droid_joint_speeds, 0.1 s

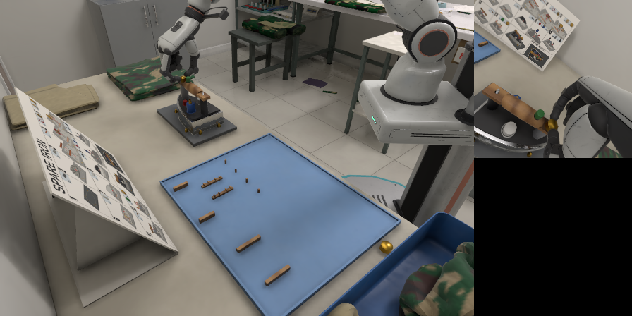R joints 8 42 71 23 56 -85, 801 7 129, 0 0 -100, 76 65 0, 6, tips 20 46 154, 28 85 157, 9 63 98, -14 59 88, -31 58 79. Torso joints 466. Base. Camera 537 955 551, 7 -79 -61, -100 -8 -2

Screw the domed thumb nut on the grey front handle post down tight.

[0.00, 0.00, 0.00, 0.00, 0.00, 0.00, 0.96, -0.018, -0.066, 0.020, -0.019, 0.067, 0.019, 0.000, 0.000, 0.000, 0.000, 0.000, 0.000, 0.000, 0.000, 0.000, 0.000, 0.000, 0.000, 0.00]
